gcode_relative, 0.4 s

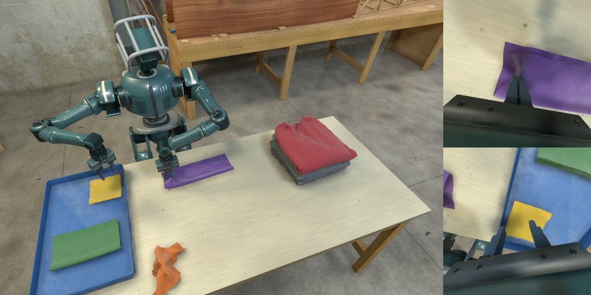R 378 -283 966, 0 0 -100, 50 -86 0, 50. L 365 -5 831, 0 0 -100, -6 100 0, 2. Base. Camera 1320 -40 1938, -68 23 -70, 32 95 0

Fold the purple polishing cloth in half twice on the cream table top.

T2 G91 G1 X0.0 Y0.6 Z3.6 A0.0 B0.0 C-0.2 S1.9
